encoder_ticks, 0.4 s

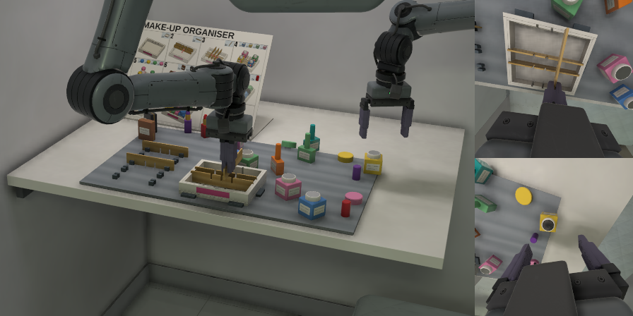R joints 9 59 -44 120 -76 -43 129, 258 -296 125, 0 0 -100, 0 -100 0, 94. L joints -21 24 -49 119 22 -87 5, 179 95 84, 0 0 -100, -45 -89 0, 2. Torso joints 585. Base. Camera -1319 312 767, 90 -14 -40, -14 -99 3
2147,2724,1543,3410,1180,1562,3515,94,1811,2324,1485,3398,2297,1062,2105,2,585,0,0,2048

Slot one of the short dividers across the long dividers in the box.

2147,2725,1543,3409,1180,1562,3514,94,1809,2313,1490,3366,2291,1089,2099,0,585,0,0,2048
